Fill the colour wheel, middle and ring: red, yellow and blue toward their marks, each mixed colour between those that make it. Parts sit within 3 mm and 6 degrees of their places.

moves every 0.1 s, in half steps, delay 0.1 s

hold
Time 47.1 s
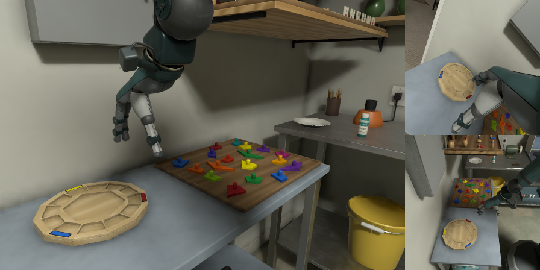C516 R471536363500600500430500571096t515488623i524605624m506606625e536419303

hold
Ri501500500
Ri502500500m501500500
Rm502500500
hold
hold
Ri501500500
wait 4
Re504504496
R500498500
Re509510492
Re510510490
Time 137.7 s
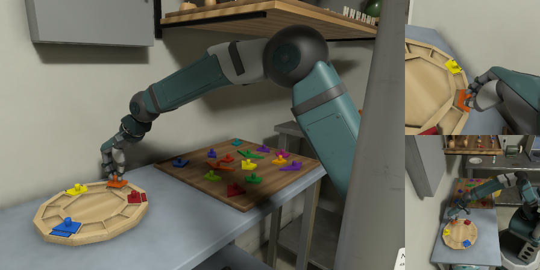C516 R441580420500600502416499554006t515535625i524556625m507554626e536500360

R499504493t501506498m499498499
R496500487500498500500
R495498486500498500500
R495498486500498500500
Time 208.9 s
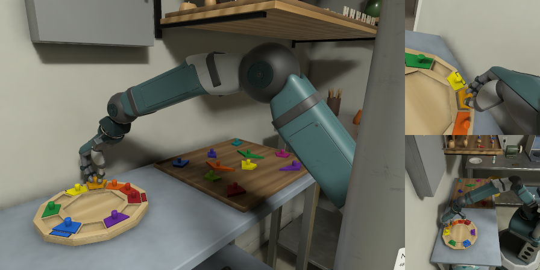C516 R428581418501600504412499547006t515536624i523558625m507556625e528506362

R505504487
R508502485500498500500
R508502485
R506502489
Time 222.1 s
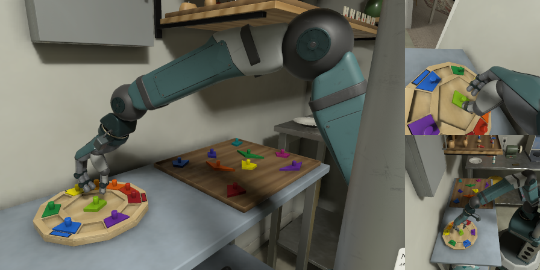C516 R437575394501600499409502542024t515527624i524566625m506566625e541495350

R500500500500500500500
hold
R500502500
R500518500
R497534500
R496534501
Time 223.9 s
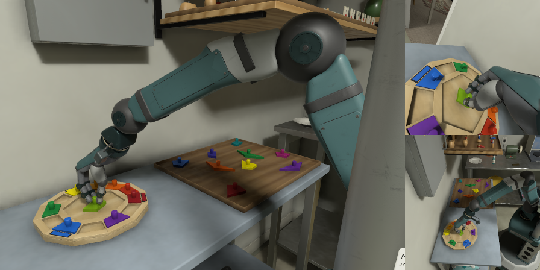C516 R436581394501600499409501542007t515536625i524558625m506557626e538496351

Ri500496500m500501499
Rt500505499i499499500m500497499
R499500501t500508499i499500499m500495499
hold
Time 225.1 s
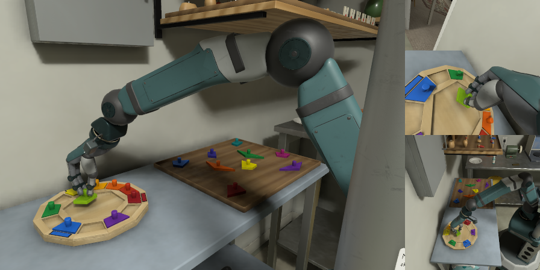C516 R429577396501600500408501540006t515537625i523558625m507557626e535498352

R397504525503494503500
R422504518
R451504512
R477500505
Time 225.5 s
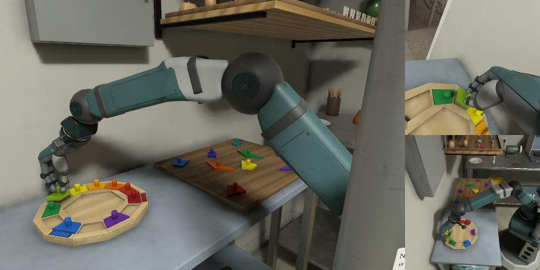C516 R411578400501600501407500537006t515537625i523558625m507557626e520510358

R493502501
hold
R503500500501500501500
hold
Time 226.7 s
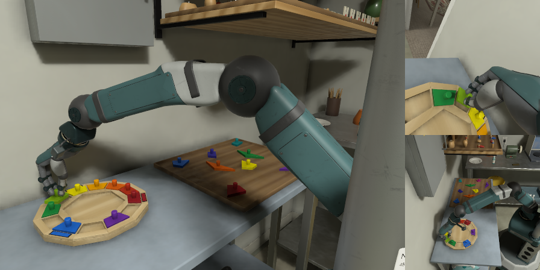C516 R411580400500600504406499535006t515537625i523558625m507557626e519511358

R513506499
R516502496
R516502496
R511500498
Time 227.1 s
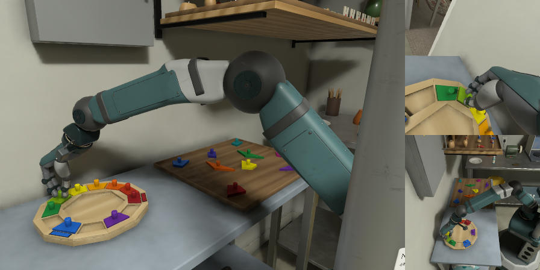C516 R413581399500600504406499535006t515537625i523558625m507557626e521509357

R506506500
R503510500t499505499
R500510500
hold
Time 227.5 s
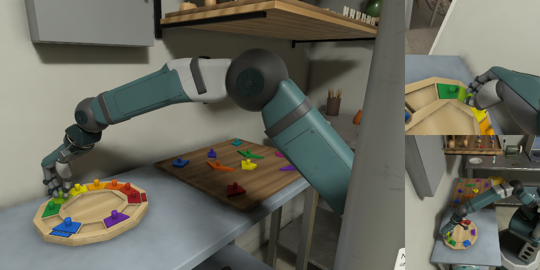C516 R414581399500600504406498535005t515538625i524560626m507557626e521508357

hold
hold
Rt500502499i500497499
Rt500501500i500499500m500499500
Rt500499500i500501500m500501500
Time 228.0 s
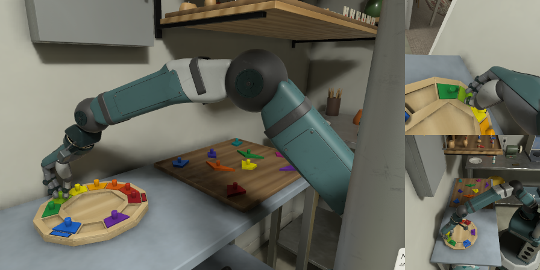C516 R414582399500600504406498535006t515538625i524560626m507557626e521509357

Rt500497500i499503500m500503500
R503504500t500495500i500505500m500505500
Rt500489500i500509499m500510499
Rt500491500i500509499m500509499
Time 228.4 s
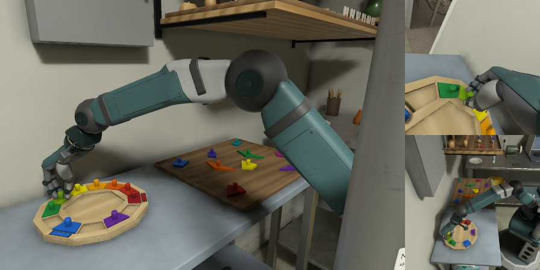C516 R414582399500600504406499535017t515533625i524566626m507563626e521509357

Rm500505499
Rt500498500i500498500m499500500
Ri500495500m500498500
Rm500498500
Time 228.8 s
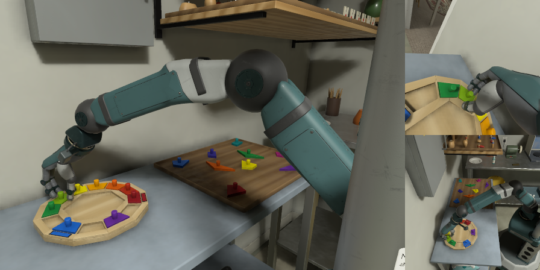C516 R414582399500600504406499535027t515527625i524570625m506568625e521509357

R500496500
R500490500i500499500
R500474500
R501456501
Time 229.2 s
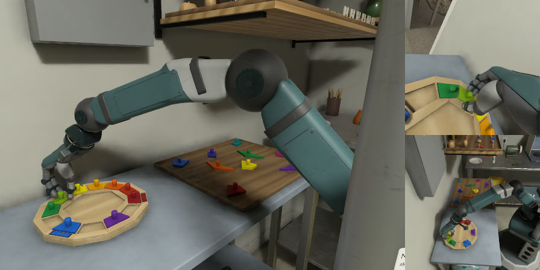C516 R414580399500600504406499535025t515527625i524567625m507566625e522508357

R497442508500502500500
R492442512
R493462510
hold
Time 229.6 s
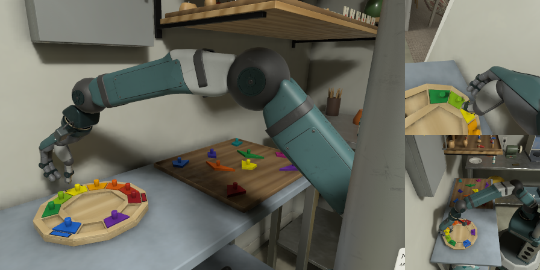C516 R413570401500600504407499536025t515527625i524566625m507566625e522508357

hold
hold
R510502510500502500500
R525502524500506500500
R549500547500510500500
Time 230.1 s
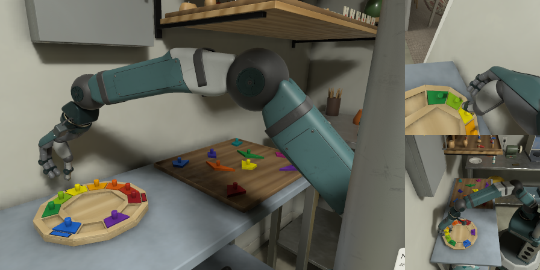C516 R414570402501600504407499536025t515527625i524566625m507566625e523507358

R571498570500516500500
R592500590500520500500
R604500600500522500500
R605500607501524499500
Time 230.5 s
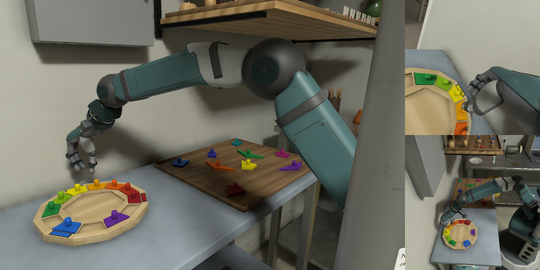C516 R429570417501600504412499547025t515527625i524566625m507566625e532502361

R604500611501524499500
R601502611500526500500
R604502608500526500500
R609502609501526499500
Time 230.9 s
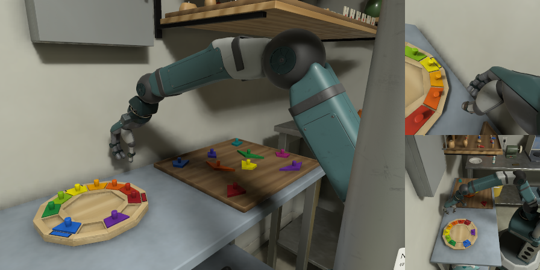C516 R447570435501600504420499560025t515527625i524566625m507566625e538500364

R615500609501526499500
R618500606501526499500
R617500605501526499500
R612500606501524499500
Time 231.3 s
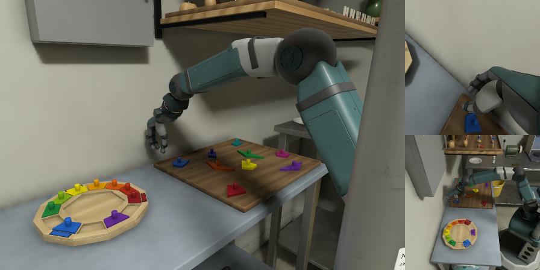C516 R469570457502600504433499574025t515527625i524566625m507566625e545499369

R609500609501524499500
R608502610501524499500
R609504611500524500500
R611504610500524500500
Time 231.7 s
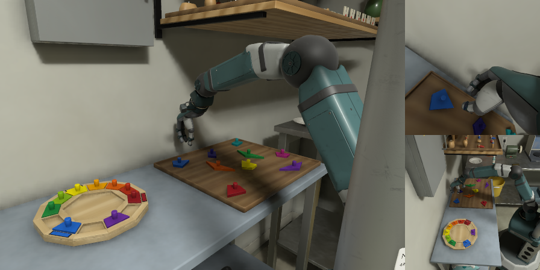C516 R493570480503600504448499586025t515527625i524566625m507566625e550504380

R611502604501522499500
R612498603501522499500
R614496607503522500500
R614498610501520499500
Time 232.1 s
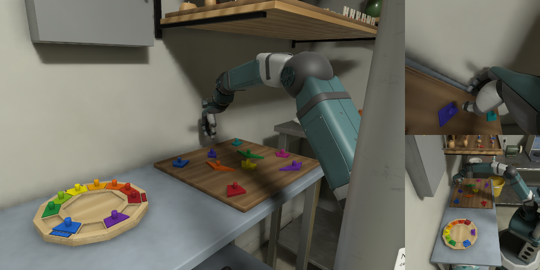C516 R515570502504600503463499593025t515527625i524566625m507566625e555512393

R610500606501518499500
R596504591501516499500
R574508571503512500500
R547508544503508500500
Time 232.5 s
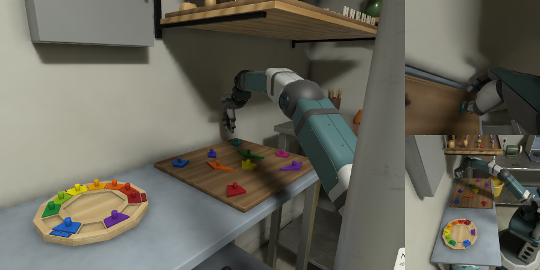C516 R533570520505600502474499596025t515527625i524566625m507566625e559525405

R526506522
R512502508
hold
R501502501500500500500
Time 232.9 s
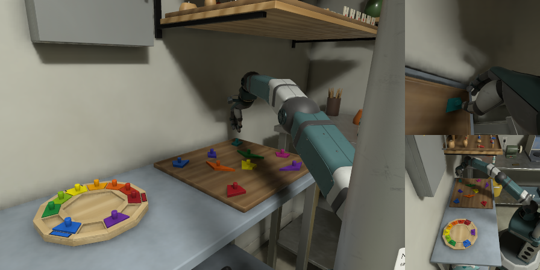C516 R540572526505600503477498597025t515527625i524566625m507566625e561534410

R500500500
hold
R499502499
R500520497
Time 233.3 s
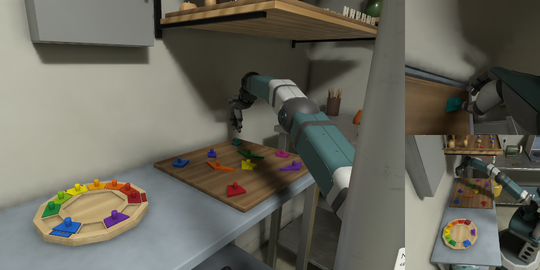C516 R540572526505600503477498597025t515527625i524566625m507566625e561534410

R502540496500502500500
R502548493500502503500
R502542493
R500534494
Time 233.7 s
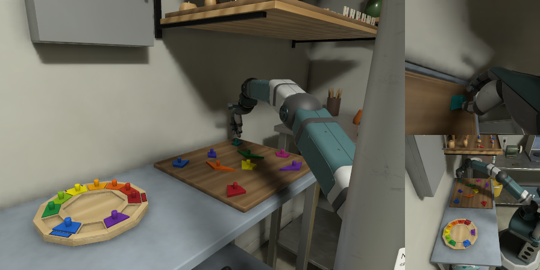C516 R540580525504600503478498598025t515527625i524566625m507566625e561530408

R500526497
R500516497
hold
hold
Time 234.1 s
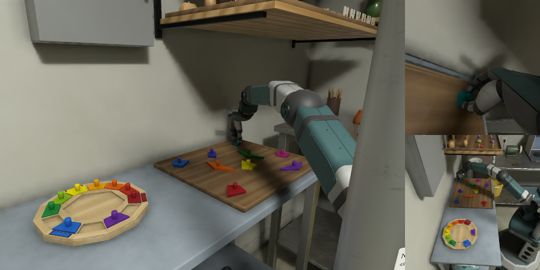C516 R540584524504600503478498598025t515527625i524566625m507566625e562529408

Rt500506499i500496500m500495500
hold
Rt500506500i500496500m500495500
R501500499t500504500i500496500m500495500
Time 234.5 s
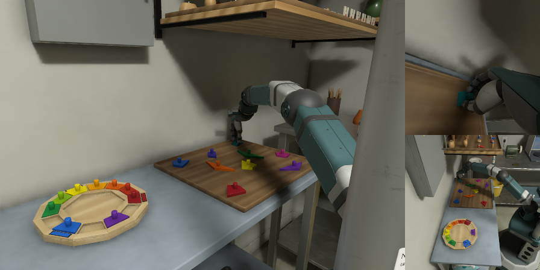C516 R540584524504600503478498598016t515531624i524563625m507562625e562529408

Rt500503500i500496500m500495500
Rt500504500i500496500m500495500
Rt500504500i500496500m500495500
Rt500502500i500496500m500495500
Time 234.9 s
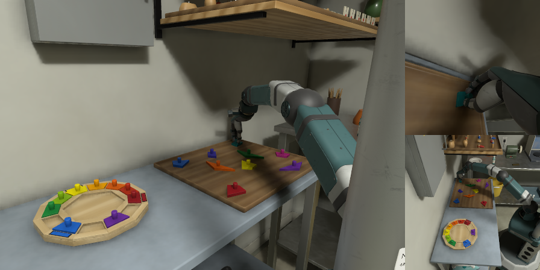C516 R540584524504600503478498598008t515535625i524559625m507557625e562529407

Rt500502499i499499500m500499499
Rt501504498
Rt501505498
Ri500499499
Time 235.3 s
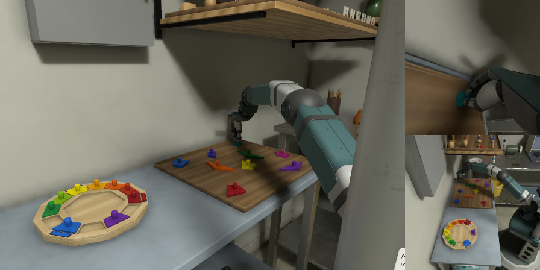C516 R540584524504600503478498598007t515536624i524559626m507556625e562529407

Rt500503500i500498499
hold
R500498497
R500492497
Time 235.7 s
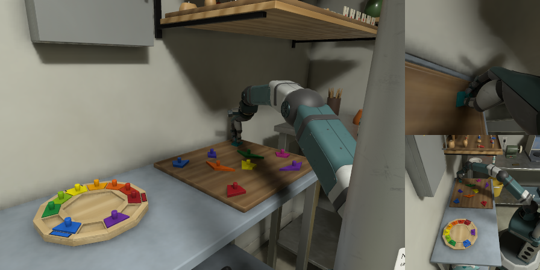C516 R540584524504600503478498598007t515536624i524559625m507556625e562528407

R500482500
R500470500
R500460500
R499456499
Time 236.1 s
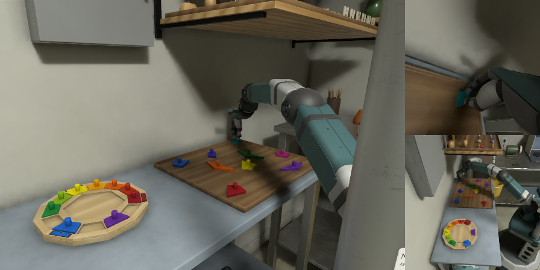C516 R540580523504600503478498598007t515536625i524559625m507556625e562528407

R499462501
R499478501
R500492500
hold
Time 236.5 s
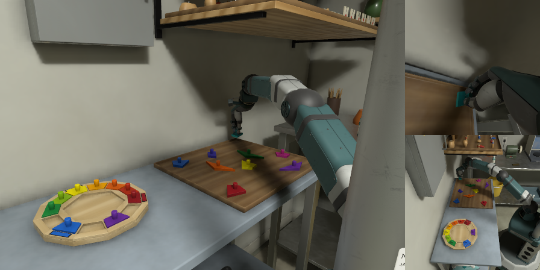C516 R540573524504600503478498598007t515536625i524559625m507556625e561529407

hold
R499490496499502501500
R495482491497504503500
R480482472493512510500
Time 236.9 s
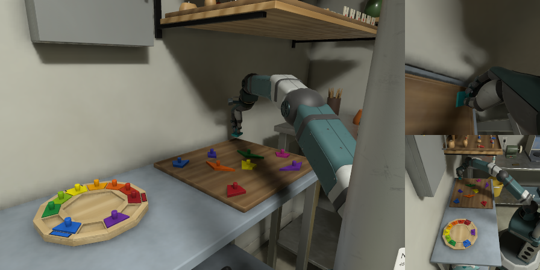C516 R540572523504600502479499598007t515536625i524559625m507556625e561528407

R462488451487520518500
R443492422479532525500
R431494403473540530500
R419496392469546531500
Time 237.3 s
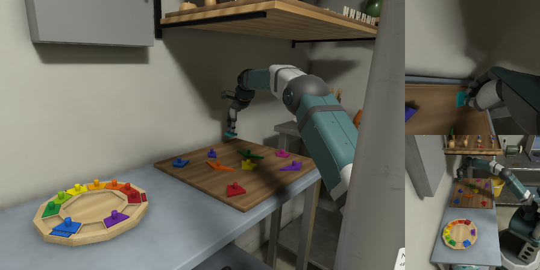C516 R528570508486599490499510600007t515536625i524559625m507556625e559516398

R412498385466548529500
R411504384467548526500
R412506382468548522500
R411506381467548517500
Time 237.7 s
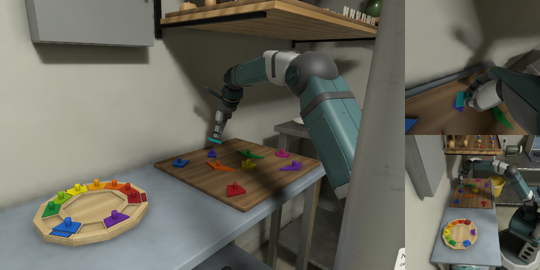C516 R510570484462590478528533590007t515536625i524559625m507556625e555506385

R409504379467548514500
R409502377467548509500
R410502371467546506500
R408504369470544500500
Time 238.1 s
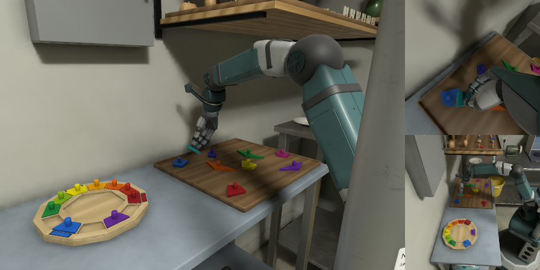C516 R494570462448582475549552570006t515536625i524559625m507556625e552501377

R404506371473544498500
R400506372475542493500
R400504375476542489500
R404502376479540487500
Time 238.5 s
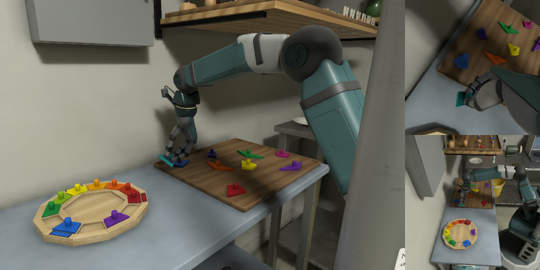C516 R475572436442578477567562541006t515536625i524559625m507556625e546499368

R409500379484540482500
R409496379487540480500
R409494382489538477500
R416500390494534479500
